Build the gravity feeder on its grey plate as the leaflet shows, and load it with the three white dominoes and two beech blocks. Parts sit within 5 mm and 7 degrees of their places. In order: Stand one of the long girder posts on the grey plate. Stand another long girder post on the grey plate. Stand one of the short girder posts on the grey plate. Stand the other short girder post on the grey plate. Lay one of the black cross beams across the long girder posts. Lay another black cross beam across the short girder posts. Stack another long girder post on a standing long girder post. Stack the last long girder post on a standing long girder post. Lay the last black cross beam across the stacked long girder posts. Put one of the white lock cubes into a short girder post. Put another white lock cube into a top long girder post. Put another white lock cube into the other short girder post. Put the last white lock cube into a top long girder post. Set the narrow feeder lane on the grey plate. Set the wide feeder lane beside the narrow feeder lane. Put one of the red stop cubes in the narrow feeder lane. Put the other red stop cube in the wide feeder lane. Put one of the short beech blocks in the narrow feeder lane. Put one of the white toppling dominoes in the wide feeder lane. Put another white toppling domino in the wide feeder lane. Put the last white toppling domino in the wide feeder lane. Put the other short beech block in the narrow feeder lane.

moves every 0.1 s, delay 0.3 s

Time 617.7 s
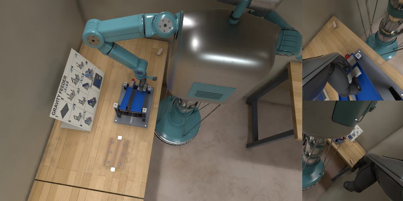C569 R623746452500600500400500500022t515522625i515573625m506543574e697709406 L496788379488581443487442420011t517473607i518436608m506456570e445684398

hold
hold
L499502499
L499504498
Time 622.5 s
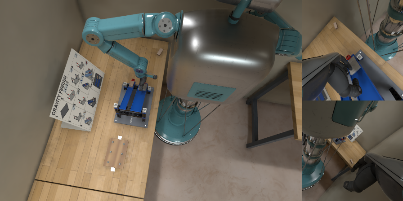C569 R623746453500600500400500500022t515522625i515573625m506543574e697709406 L496785381488581443487442420019t517477607i517430607m506457574e445683399

L500499501
hold
hold
hold
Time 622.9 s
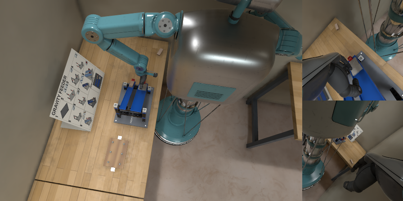C569 R623746452500600500400500500022t515522625i515573625m506543574e697709406 L496783382488581443487442420019t517477607i517430607m506457574e445681401

L503499506502501499500t500501499i500498500
L505498514504502499500t500502499i500497500
L507496524506503498500t499504500i499495500
L509494531507504498500t499503500i499497500
L509494533508505497500t499505501i499495500
L508496534509505497500t500503500i500498500
